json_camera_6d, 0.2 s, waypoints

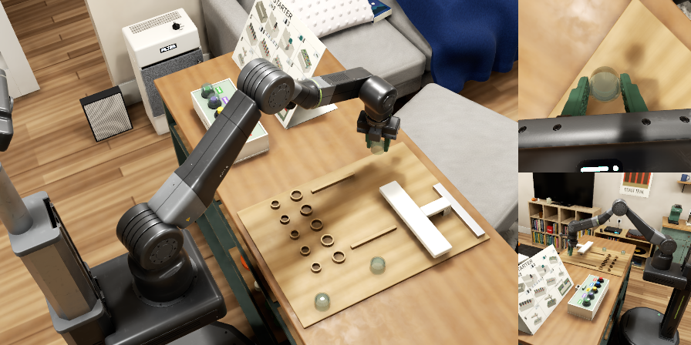R 344 -79 1831, 14 55 82, 92 23 -31, 40. Base. Camera 1432, -8 -66 -75
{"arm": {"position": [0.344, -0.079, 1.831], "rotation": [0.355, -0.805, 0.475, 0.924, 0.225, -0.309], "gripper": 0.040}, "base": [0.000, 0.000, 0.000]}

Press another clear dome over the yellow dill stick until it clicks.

{"arm": {"position": [0.293, -0.096, 1.841], "rotation": [0.316, -0.810, 0.494, 0.940, 0.199, -0.276], "gripper": 0.000}, "base": [0.000, 0.000, 0.000]}
